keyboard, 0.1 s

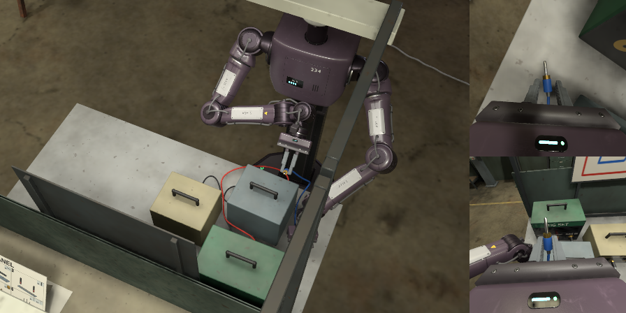R 187 1641 978, -29 56 -78, -94 0 35, 17. L 259 2023 845, -8 97 -23, -100 -9 -2, 31. Base. Camera 2046, 0 85 53, 100 0 0

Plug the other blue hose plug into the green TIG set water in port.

R> x16 L> x1
